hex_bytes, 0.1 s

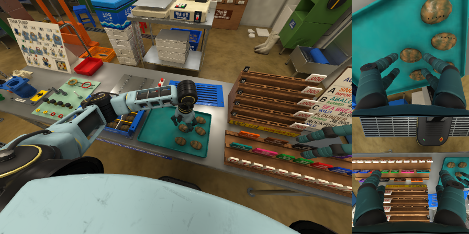R 359 261 70, 0 100 0, -97 0 25, 112, tips 19 -66 131, 19 66 131, -19 66 131, -19 -66 131. L 37 513 283, 0 100 0, 81 0 -58, 48, tips 19 32 131, 19 -32 131, -19 -32 131, -19 32 131. Base. Camera 573, 0 84 54, 100 0 0

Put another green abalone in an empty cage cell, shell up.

80080080080080080000080080080080080080080080080080080080080F80385A7FF7FD81E939800800800800800800800800800800800800800800800
